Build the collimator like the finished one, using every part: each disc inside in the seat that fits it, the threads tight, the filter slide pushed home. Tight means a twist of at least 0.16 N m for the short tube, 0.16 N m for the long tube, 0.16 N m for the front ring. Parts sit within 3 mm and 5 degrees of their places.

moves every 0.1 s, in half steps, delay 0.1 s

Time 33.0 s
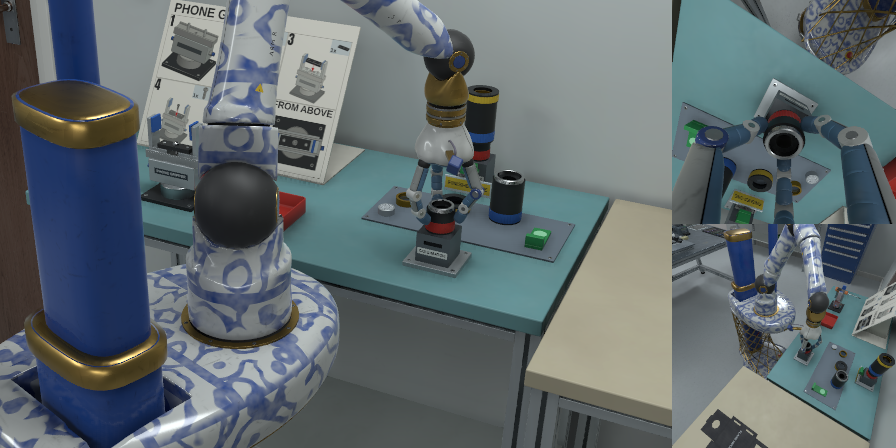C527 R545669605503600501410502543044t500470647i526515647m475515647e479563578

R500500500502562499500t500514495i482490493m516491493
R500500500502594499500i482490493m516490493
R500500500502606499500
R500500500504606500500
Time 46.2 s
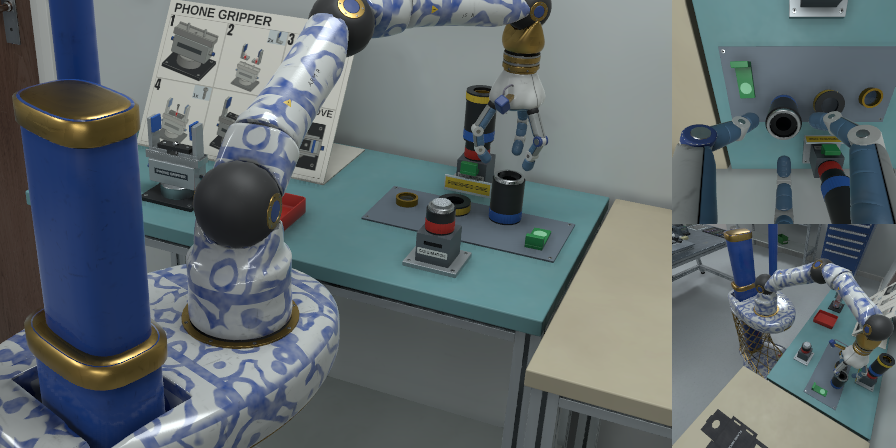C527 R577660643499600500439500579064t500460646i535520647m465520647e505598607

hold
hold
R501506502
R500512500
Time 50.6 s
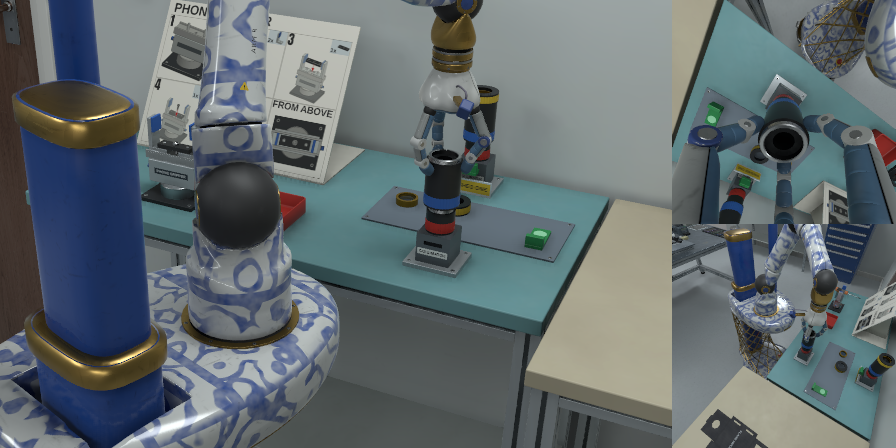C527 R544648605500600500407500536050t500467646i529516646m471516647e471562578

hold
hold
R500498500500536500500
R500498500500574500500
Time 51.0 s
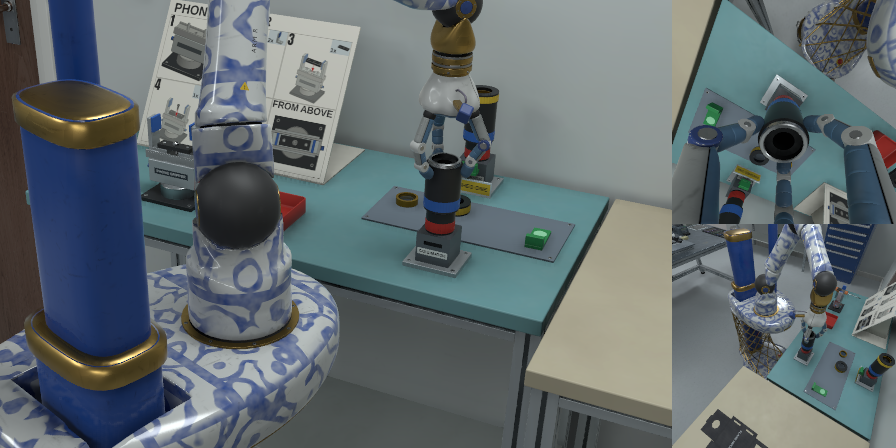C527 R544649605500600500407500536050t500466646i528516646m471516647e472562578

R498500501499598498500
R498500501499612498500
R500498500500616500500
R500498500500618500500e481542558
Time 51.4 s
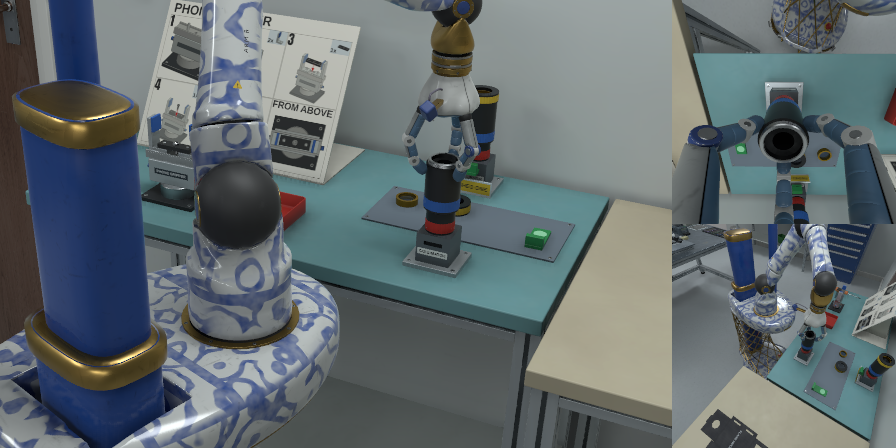C527 R544649605500600500461500592050t500466646i528516646m471516647e467570590

R500498500499618498500
R498498501499618498500e486550555
R499498498502618499500
R499498498500616500500e494552548
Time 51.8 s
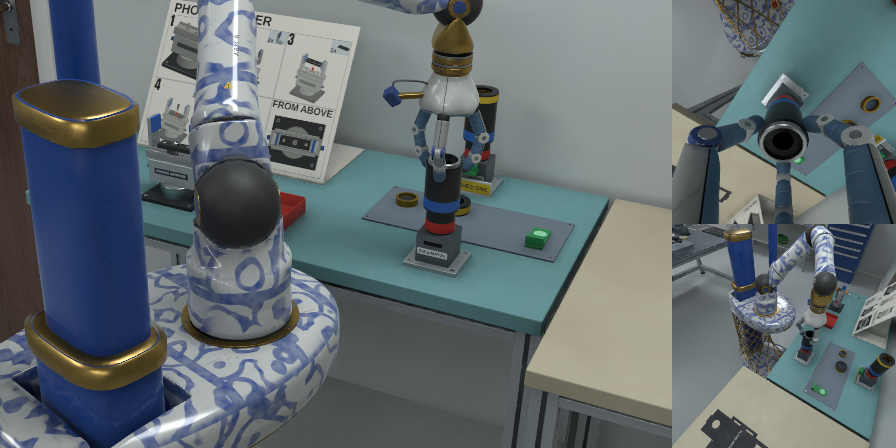C527 R544649605500600500548500588050t500466646i528516646m471516647e463580602

R498498501500616500500
R498500501499618498500e500554542
R499498498499620498500i488492496
R498498501500618500500e507554535
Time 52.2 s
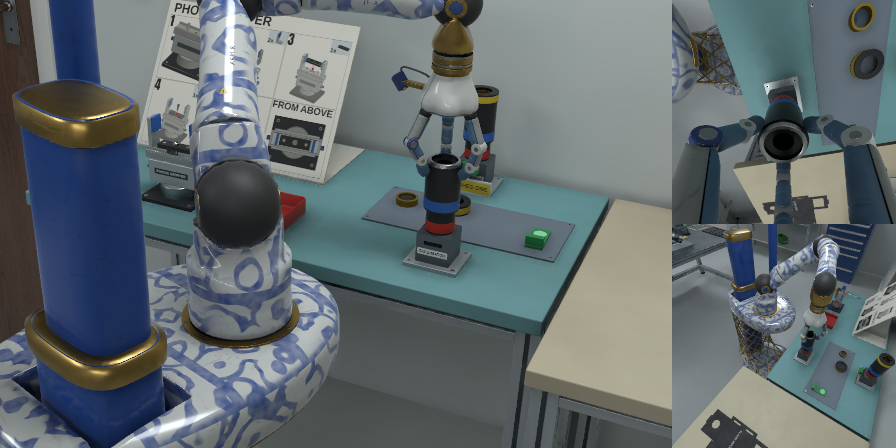C527 R544649605500600500598500518050t500467646i528517646m471517647e464592611

R498500501500618500500
R498500501500618500500e505528516
R498498501500618500500e500508504
R498498501500618500500e499504503
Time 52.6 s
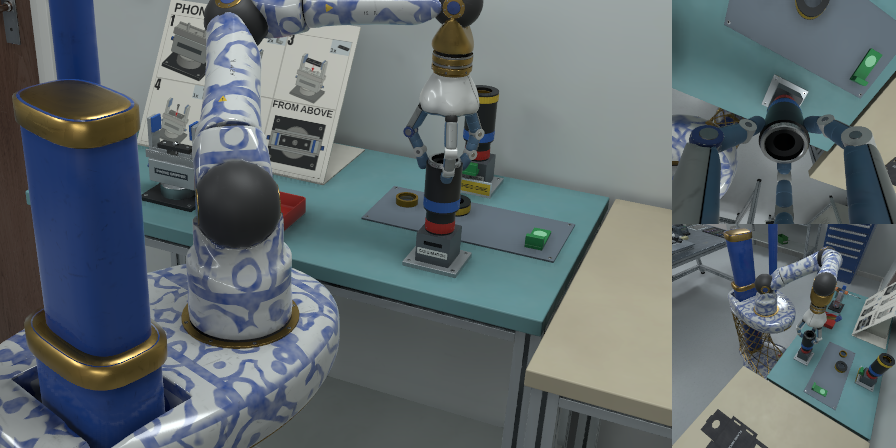C527 R544650605500600500582500443050t500468646i528517646m471517647e465599615

R498500501499618498500i487491495m515488494e497498499
R497500499499618498500e498494497
R498498501500618500500e500500500
R498500501500616500500t500507498i489494497m510491496e500500500
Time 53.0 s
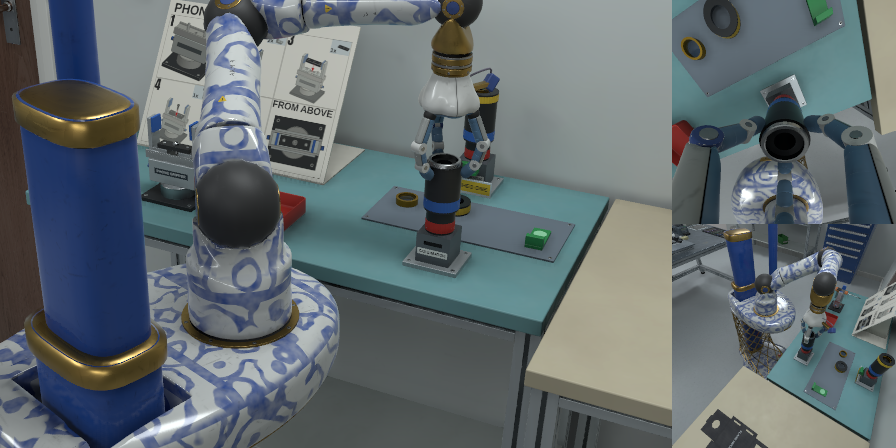C527 R544650605500600500496500400050t500468646i529516647m472517647e465599616

R498500501500604500500t500503499i496498499m503497499e499498498
R498500501500580500500t500499500i500501500m499500500e497492495
R498500501500514500500i500501500m498501500
R500500500500448500500t500499500i501502500m498501500
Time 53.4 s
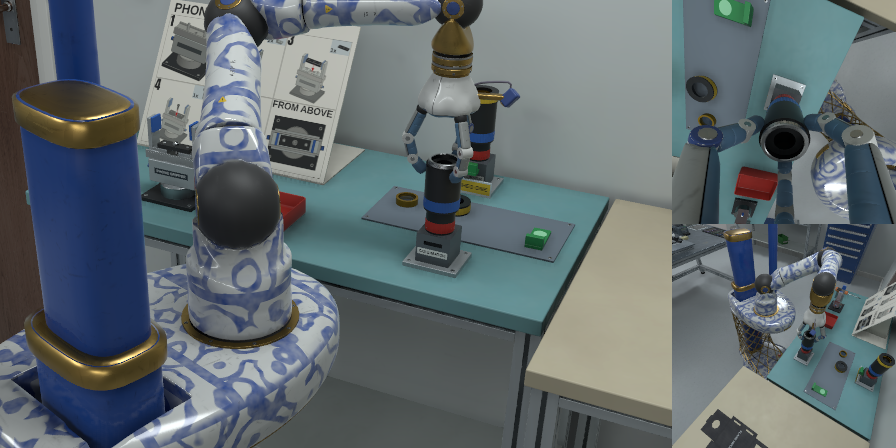C527 R544650605500600501436501424053t500466646i531517647m471518647e464598615

R500500500498406501500t500498500i501501500m497501500
R500500500500388500500t500495500i504502500m495503500
R500500500501380502500m496502500e496448463
R499498498501380502500
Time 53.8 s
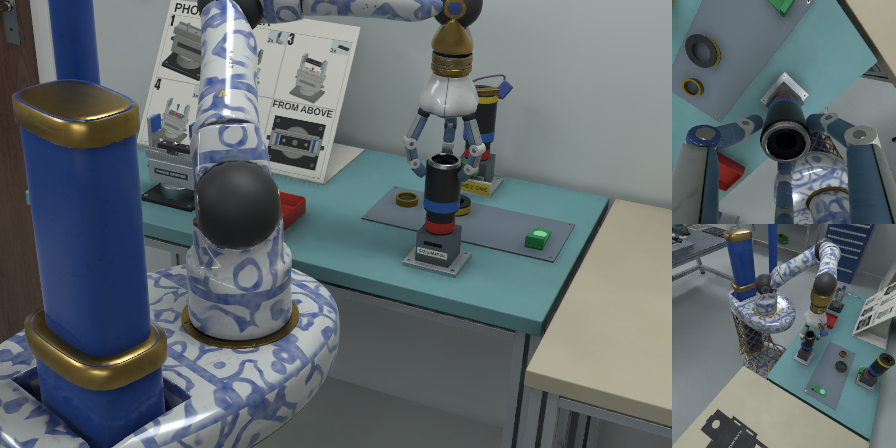C527 R544650605500600501502501400060t500463646i533519647m468520647e463587607

R500498500500382500500
R500500500500382500500m499500500
R500500500500382500500e507452454
R500498500501382502500
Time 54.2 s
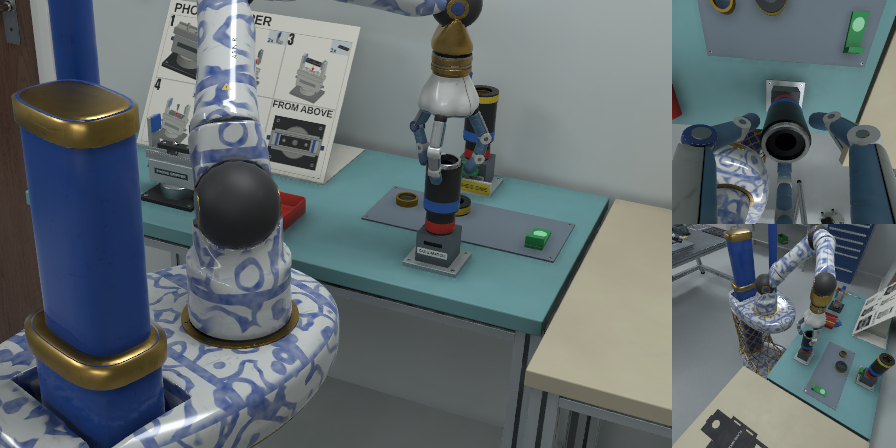C527 R544650605500600500572500431064t500461646i535520647m466520647e464578599

R500498500501382502500
R502500499500382500500
R500500500500382500500e515470456
R500498500501384502500
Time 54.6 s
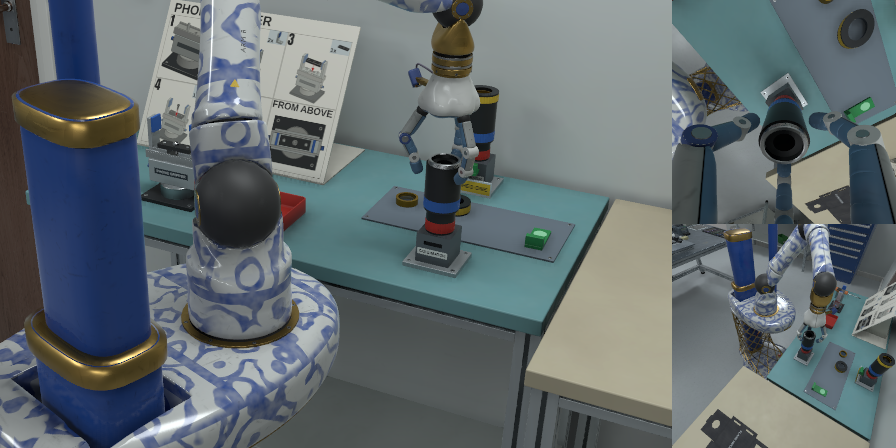C527 R544650605500600500597500524064t500461646i535520647m465520647e468566586

R500498500501384502500
R502500499500382500500
R500500500498382501500
R500500500499382503500
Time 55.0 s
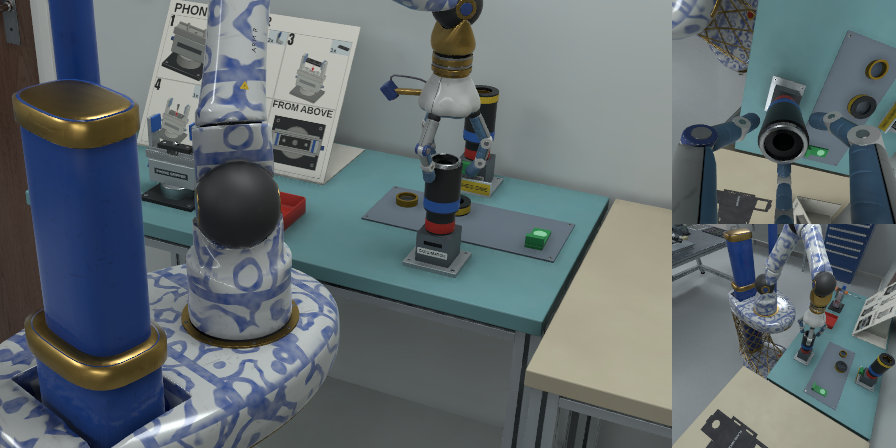C527 R544650605500600501552499586064t500461646i535520647m465520647e472562577

R500500500501382502500
R500500500501382502500
R500500500500384500500
R500500500500386500500t500502501i497498500m503498500
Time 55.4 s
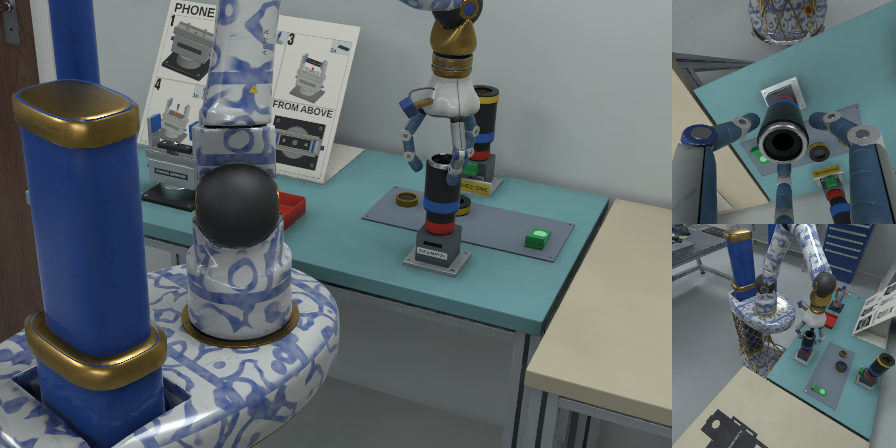C527 R544650605500600500455500589064t500461646i535520647m465520647e477558569

R499498498501396502500t500504501i495497500m505497500e505498492
R500498500501420502500t500505500
R500500500500486500500t500506500i495497500m505497500
R500500500499554498500t500506500i495497500m505497500
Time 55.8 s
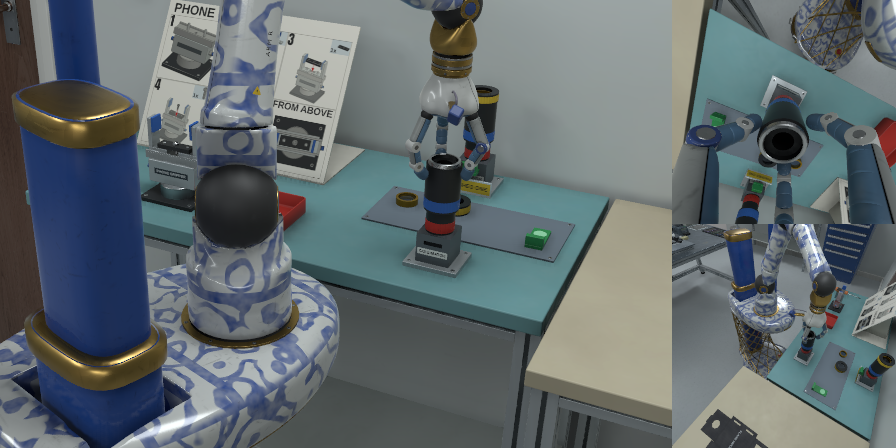C527 R544650605500600501410500544056t500464647i531518647m469518647e478558568

R500500500499594498500t500501500i495497500m505497500
R500500500499612498500t500504498i496498498m504497498
R500500500500618500500t500509497i491495496m509494496e480512533
R500500500500618500500t500514495i486493494m514491494
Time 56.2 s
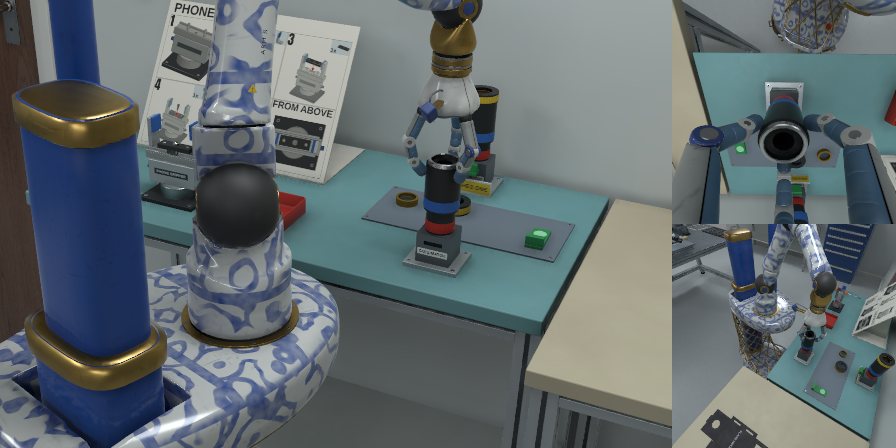C527 R544650605500600500461500592052t500465647i529516647m471517647e474560574

R499498498499618498500i486493495
R498498501499618498500i486492495m514491495
R498498501501618497500e478526544
R498498501499618498500t500512497i487491496
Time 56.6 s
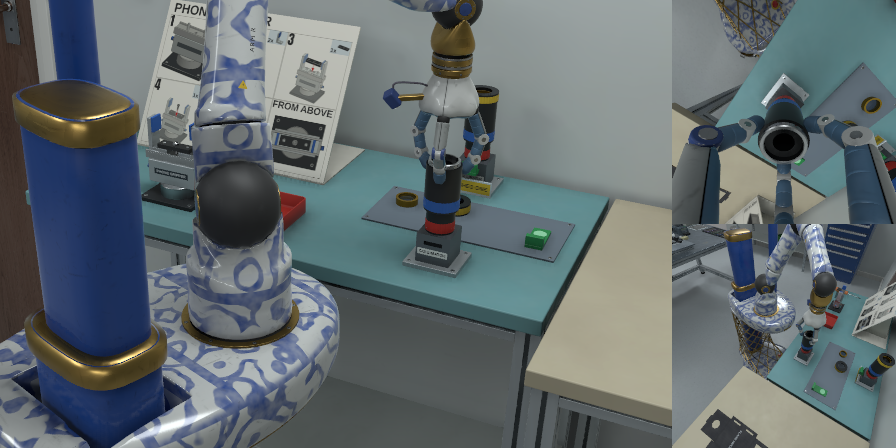C527 R544650605500600500548500588050t500467646i528517646m471516647e469566584

R498498501500618500500
R498498501500618500500
R499498498499618498500
R498498501499618498500
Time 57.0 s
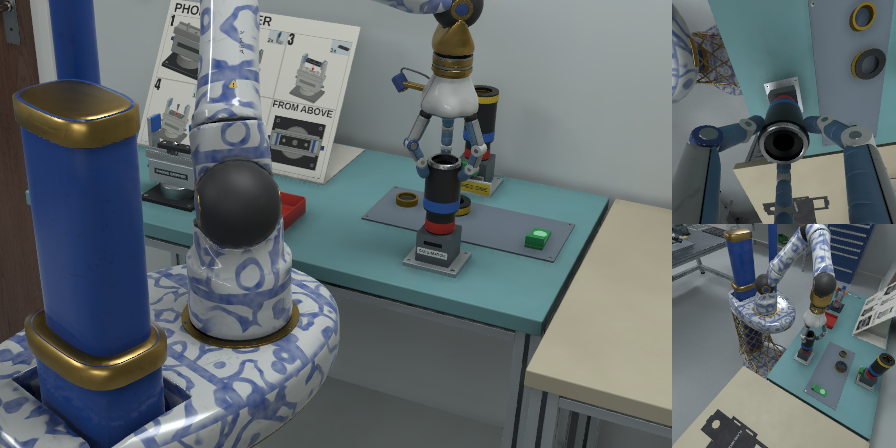C527 R544650605500600500598500518050t500467647i528517647m471517647e465574596

R498498501499618498500
R500498500499618498500
R500498500500618500500
R498498501500618500500e501554544
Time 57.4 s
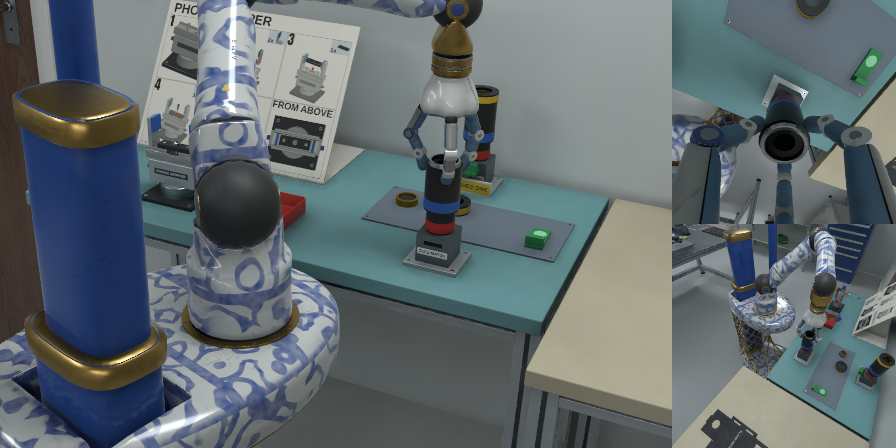C527 R544650605500600500575500434050t500468647i528518647m471517647e463585606

R498498501499618498500
R498498501499618498500
R500498500500618500500e510550532
R500500500500616500500t500508498i489492496m511492496
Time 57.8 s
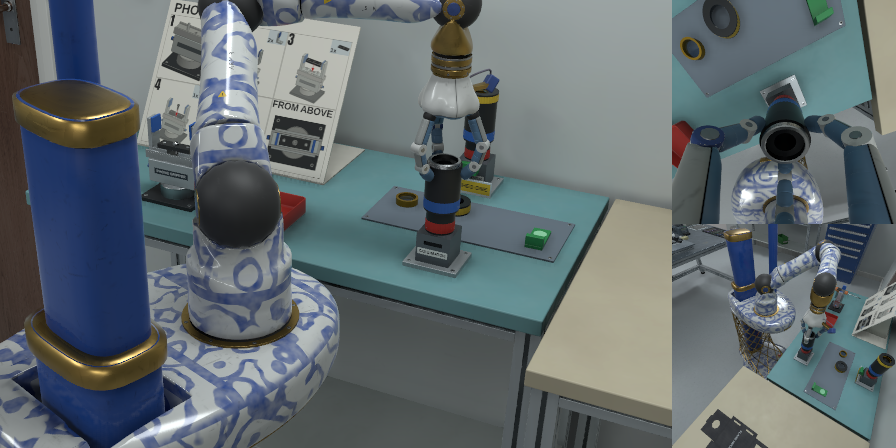C527 R544650605501600500496501400050t500468647i529517647m472518647e464597614

R498498501500604500500t500503499i496498499m503497499e504520511
R497498499500586500500t500499500i500501500m499500500e501496497
R499500498500552500500t500499500i500501500m498500500
Rt500499500i501502500m497501500
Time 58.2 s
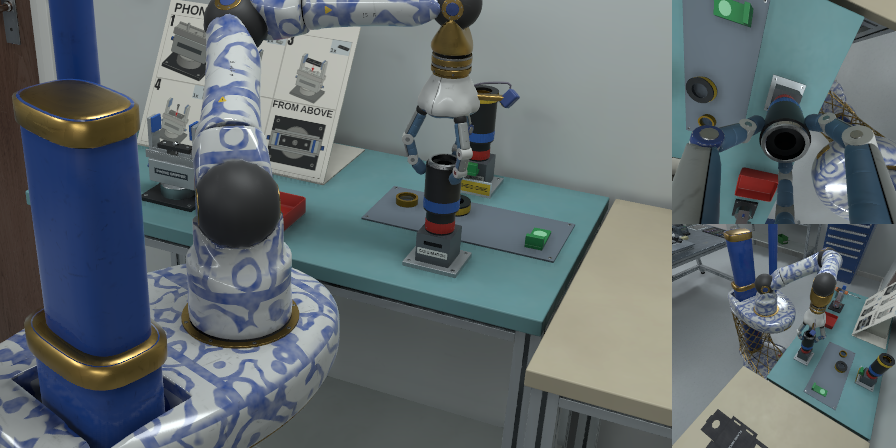C527 R544650605500600501432501427053t500466647i531518647m472518647e465599616

Rt500498500m497502500
Rt500495500i504503500m495503500
Rt500494500
R500498500500486500500t500496500i503501500m497501500
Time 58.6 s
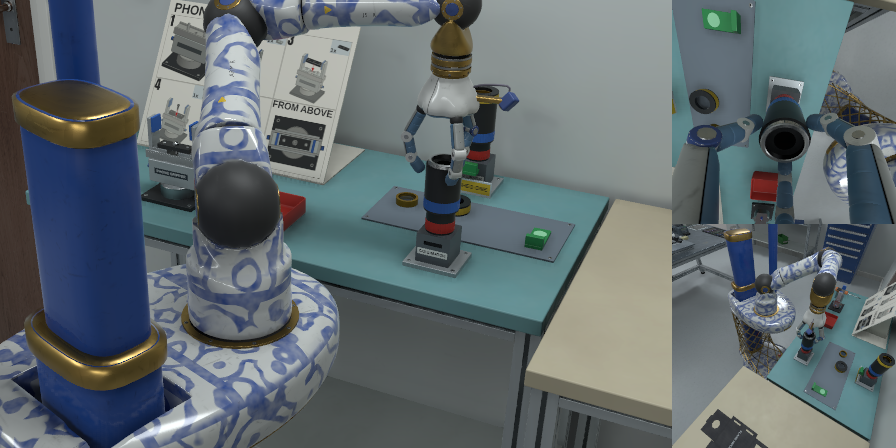C527 R544650605500600501429501429058t500463647i532519647m469520647e465599616

R500498500500454500500t500499500
R500500500501422502500m499499500
R500500500499398503500
R500500500500386500500e495452468
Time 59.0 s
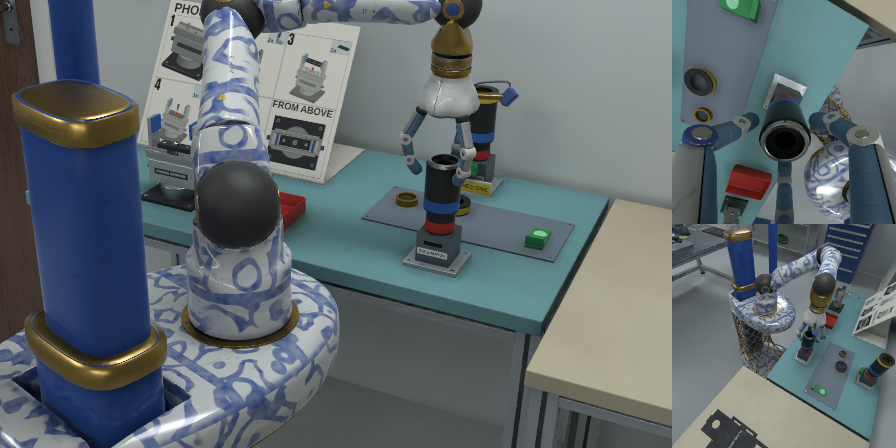C527 R544650605500600501465501406064t500460647i535520647m466520647e464591611

R500498500500382500500
R500498500500382500500
R500500500500382500500e501450455
R499500498500382500500
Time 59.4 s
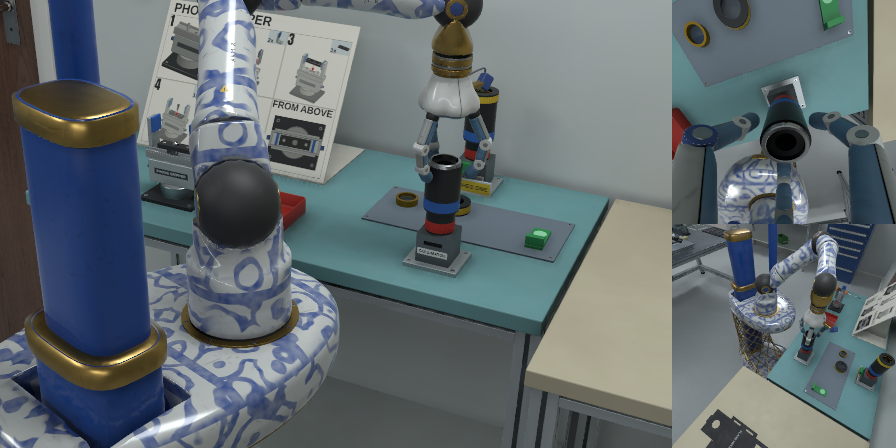C527 R544650605500600500541500409064t500460647i535520647m466520647e463583604

R500498500501382502500
R502498499501382502500e514452450
R502500499500382500500
R500500500500382500500
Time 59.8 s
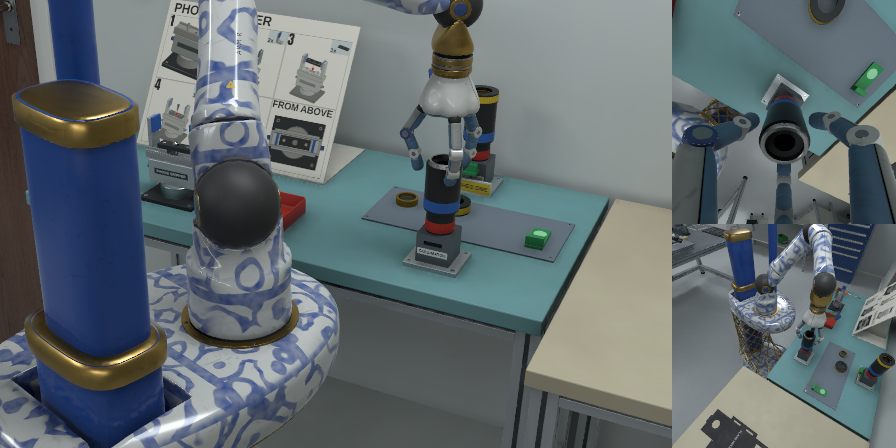C527 R544650605500600500597500475064t500460647i535520647m466520647e466572593

R500498500501384502500
R500498500501382502500
R500500500500382500500
R500500500500382500500
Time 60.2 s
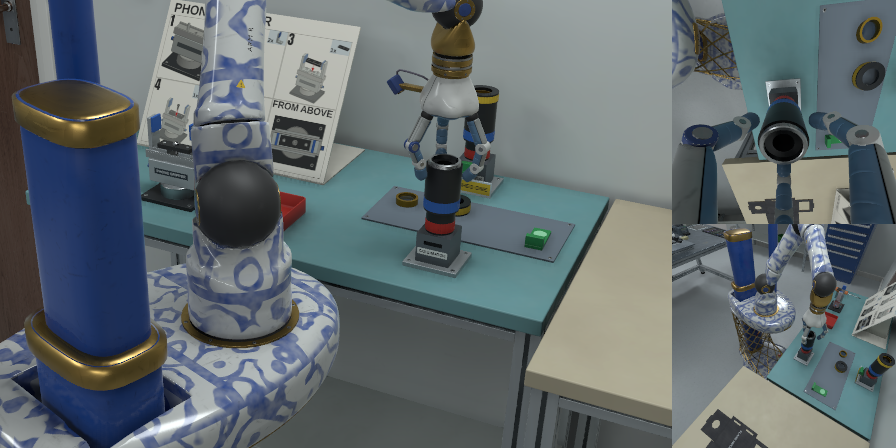C527 R544650605500600501580500560064t500460647i535520647m466520647e471564581

R500500500499384503500
R500498500499384503500
R500498500501382502500
R500500500501382502500
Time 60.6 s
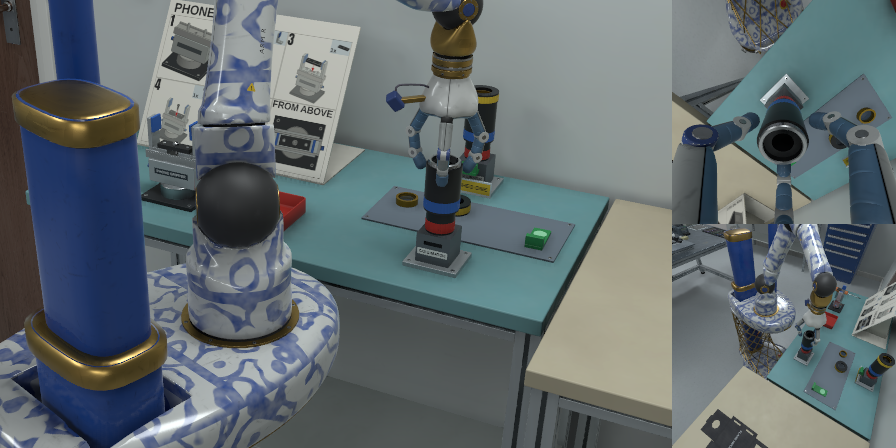C527 R544650605500600500492500600064t500460647i535520647m466520647e477559570

R500500500500384500500
R500500500500388500500t500505500i495497500m505497500
R499500498501400502500t500506500e500502500
R500500500501438502500t500506500i495497500m505497500
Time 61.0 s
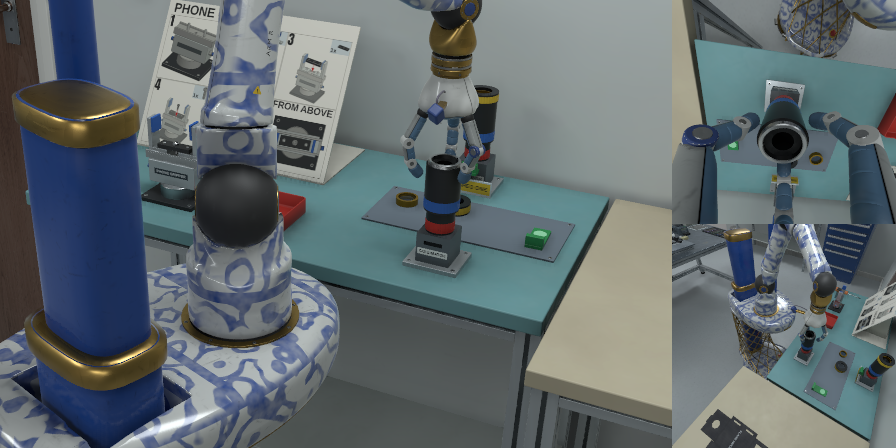C527 R544650605500600500425500566063t500461647i534520647m466519647e478558567

R499500503500506500500t500506499i494497499m505497499
R500500500499568498500t500501499i494497499m505497499
R500500500499602498500t500503499i497498499m503498499
R500500500499614498500t500507498i492495497m508495497
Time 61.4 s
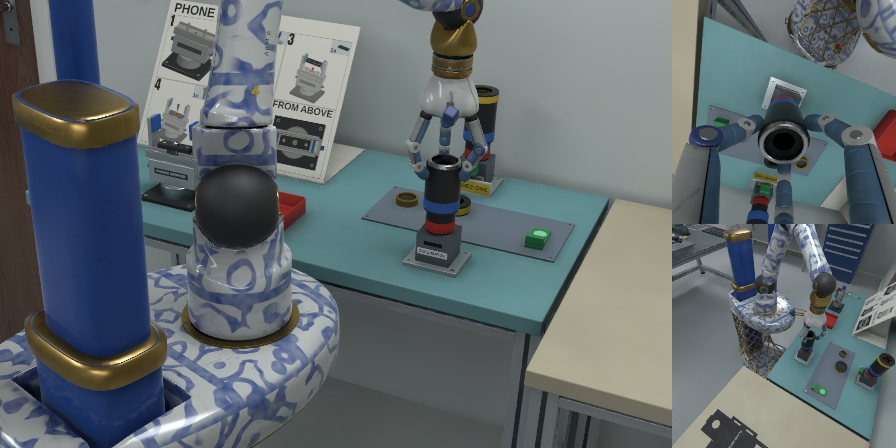C527 R544650605500600500430500571053t500465647i529517647m471517647e476560572

R500500500499618498500t500512497i487493495m513493495e479512534
R500498500499618498500t500513496i484493494m515491494
R499498498500618500500i485493495m515491495
R498498501502618499500
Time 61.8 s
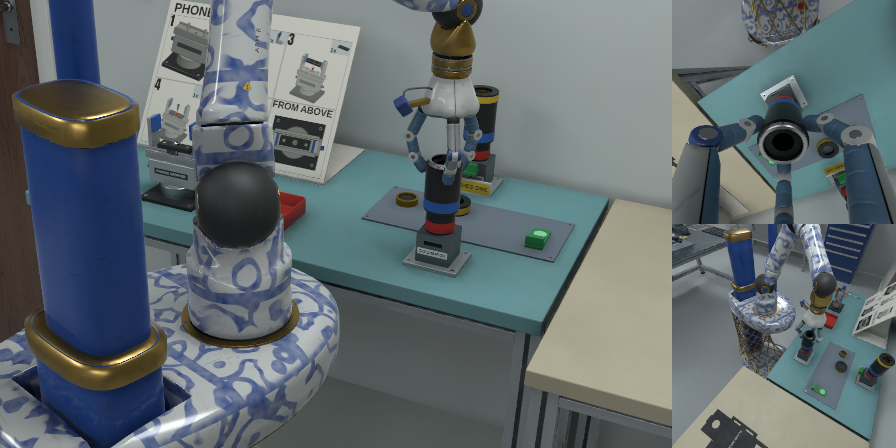C527 R544650605500600500500500600050t500467647i529516646m471517646e472562578

R500498500501618497500e478526544
R498498501499618498500
R500498500500618500500
R500498500500618500500
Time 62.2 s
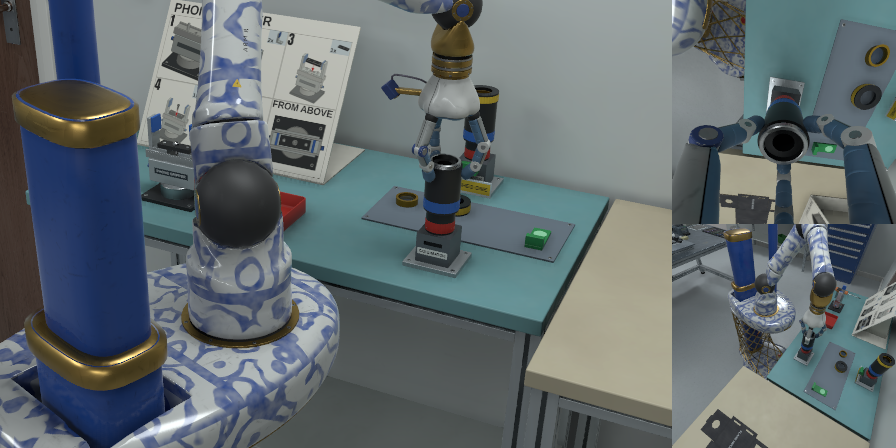C527 R544650605500600500585500553050t500467646i528517646m471517647e466570591

R498498501499618498500
R498498501499618498500
R497498499500618500500
R500498500500618500500e494554548
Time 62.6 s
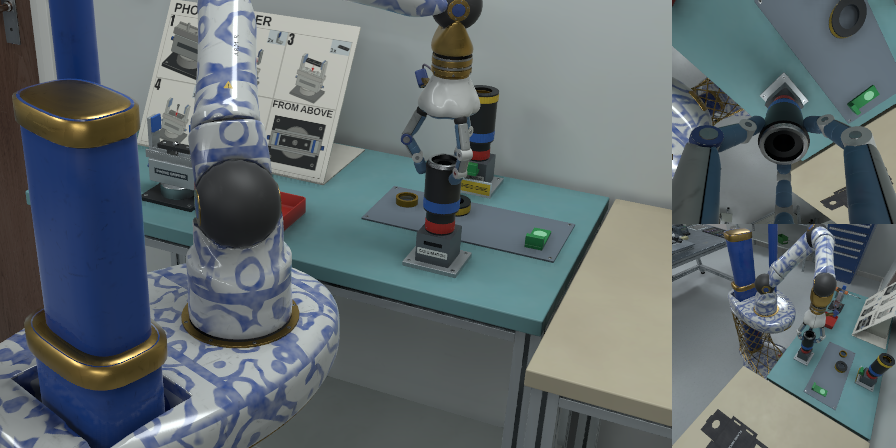C527 R544650605500600500594500467050t500468646i528517647m471517647e464581602

R500498500499618498500
R498498501499618498500
R498498501500618500500t500510497m516489493e504554537
R498498501500616500500
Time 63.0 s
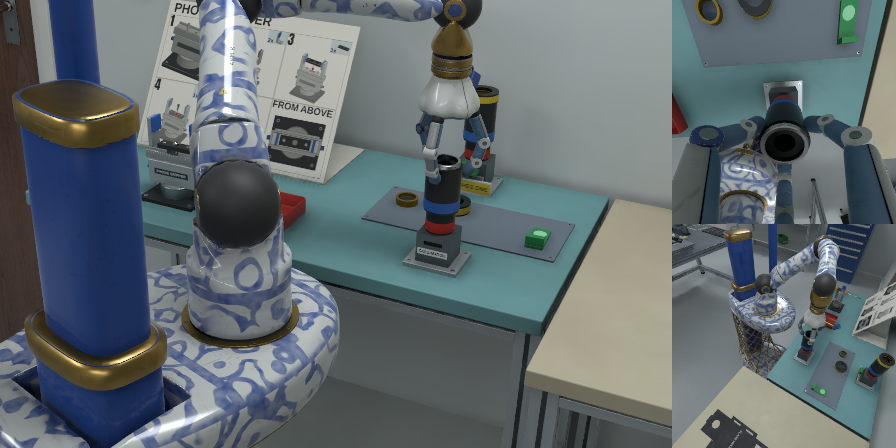C527 R544650605500600500533500406050t500468646i529517647m471518647e464593612

R498498501500618500500
R497498499500612500500t500506499i490495497m509493497e506530517
R498498501500600500500t500501500i498499500m501499500e502506503
R498498501500564500500t500499500i500501500m499501500
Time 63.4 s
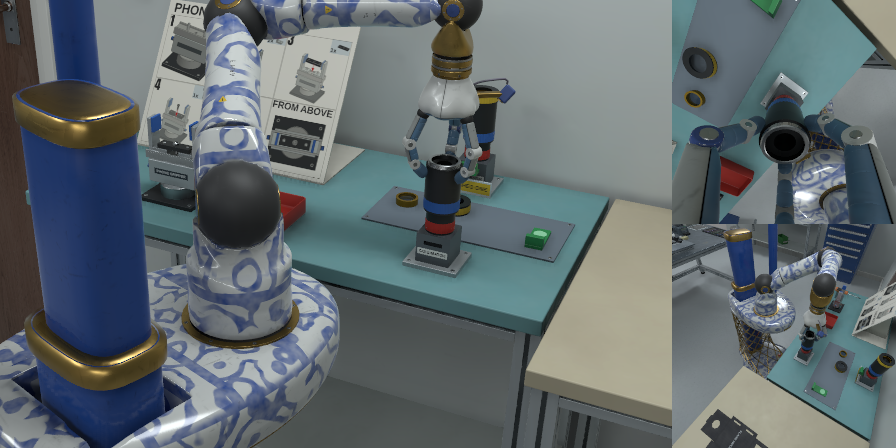C527 R544650605500600500450501413051t500467646i530517647m472518647e465599616

R500498500500492500500i500501500m498501500
R499500498498432501500t500498499i500502499m497501500
R499500498501398502500t500498499i501501499m497501500
R500498500501384502500t500494500i504502500m495502500
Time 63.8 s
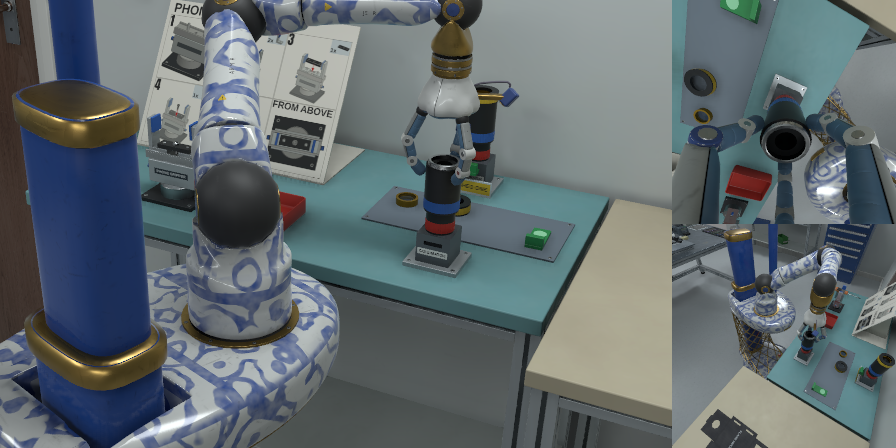C527 R544650605500600500464500407055t500465646i531519647m470519647e464593612

R500498500500382500500i504501500e496448463
R500500500500382500500t500497501i502501500m497501500
R500500500500382500500
R501498497500382500500e505450455
